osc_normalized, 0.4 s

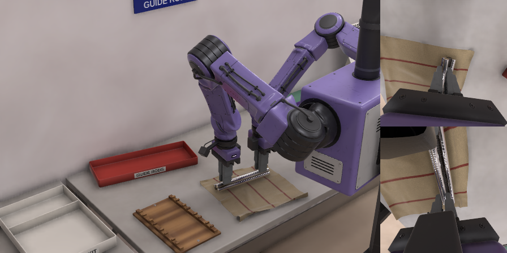R 399 -41 840, 0 0 -100, 96 -28 0, 11. L 435 90 840, 1 -1 -100, 96 -28 1, 11. Base. Camera -582 1209 1815, 64 -61 -46, -70 -72 -2

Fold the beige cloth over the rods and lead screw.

[0.006, -0.003, 0.010, 0.000, 0.000, 0.000, 0.76, 0.009, -0.001, 0.011, 0.000, 0.000, 0.000, 0.76, 0.000, 0.000, 0.000]
